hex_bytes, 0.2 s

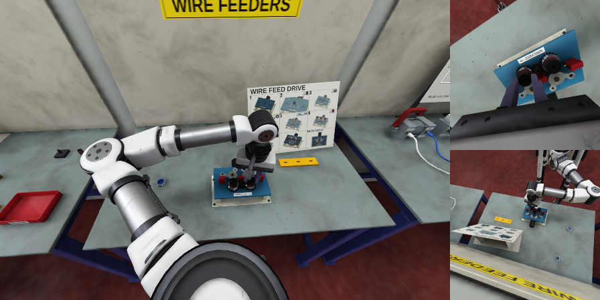R 91 486 326, 0 100 0, -99 0 17, 26. Base. Head -4 47. Camera 599, 0 73 69, 100 0 0

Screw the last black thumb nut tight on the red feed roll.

8008008008057FEDB1D7E800800800800800
